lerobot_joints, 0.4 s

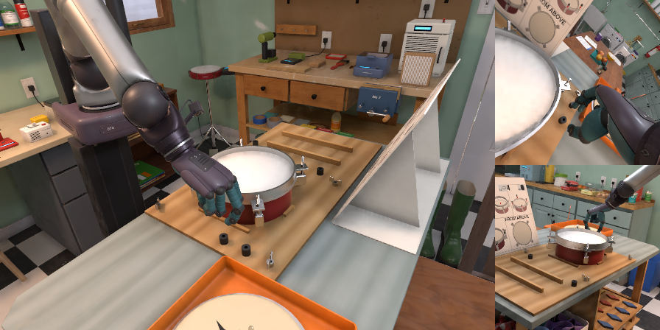R joints 24 42 18 93 26 16 -56, 637 -34 85, -1 0 -100, 94 34 0, 33, tips 15 23 124, 24 70 125, 6 71 125, -10 40 66, -22 39 59. Torso joints 754. Base. Camera 1039 -318 469, -64 58 -50, 69 72 -5
{"j1.pos": 23.6, "j2.pos": 42.1, "j3.pos": 18.3, "j4.pos": 92.9, "j5.pos": 25.8, "j6.pos": 16.5, "j7.pos": -55.7, "grip.pos": 34, "thumb_x.pos": 14.6, "thumb_y.pos": 22.9, "thumb_z.pos": 124.2, "index_x.pos": 23.7, "index_y.pos": 70.3, "index_z.pos": 125.3, "middle_x.pos": 6.2, "middle_y.pos": 71.1, "middle_z.pos": 125.3, "ring_x.pos": -9.7, "ring_y.pos": 40.3, "ring_z.pos": 65.8, "little_x.pos": -21.6, "little_y.pos": 39.1, "little_z.pos": 59.3, "t1.pos": 754.1, "forward.pos": 0.0, "left.pos": 0.0, "turn_left.pos": 0.0}

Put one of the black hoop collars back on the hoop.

{"j1.pos": 24.9, "j2.pos": 45.8, "j3.pos": 20.3, "j4.pos": 93.0, "j5.pos": 25.7, "j6.pos": 12.7, "j7.pos": -57.8, "grip.pos": 34, "thumb_x.pos": 14.7, "thumb_y.pos": 22.7, "thumb_z.pos": 124.2, "index_x.pos": 23.6, "index_y.pos": 70.3, "index_z.pos": 124.9, "middle_x.pos": 6.1, "middle_y.pos": 71.2, "middle_z.pos": 125.2, "ring_x.pos": -9.7, "ring_y.pos": 40.3, "ring_z.pos": 66.0, "little_x.pos": -21.4, "little_y.pos": 39.0, "little_z.pos": 59.2, "t1.pos": 754.1, "forward.pos": 0.1, "left.pos": -0.1, "turn_left.pos": 0.0}
